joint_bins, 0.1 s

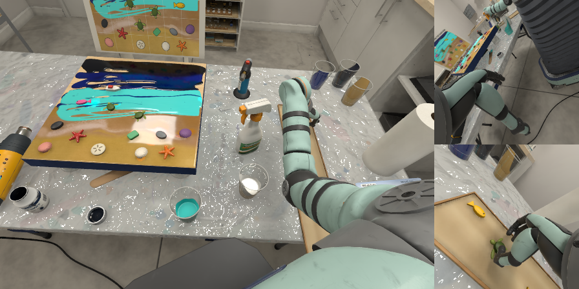R joints 29 14 35 79 5 -122 118, 416 -544 26, 0 0 -100, -39 -92 0, 16, tips 14 19 91, 14 59 92, 5 36 62. L joints -21 68 21 90 139 -99 -53, 270 518 101, -7 -3 -100, -41 91 0, 81, tips 13 16 100, 18 -95 101, 3 -95 102. Torso joints 256. Base. Head -25 50. Camera 118 -31 611, 49 -27 -83, -42 -91 5

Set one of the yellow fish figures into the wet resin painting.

132 132 128 119 127 131 129 51 128 128 128 128 128 128 128 128 128 128 128 128 128 128 128 128 255 128 128 128 128 128 128 128 128 128 128 128 128 128 128 128
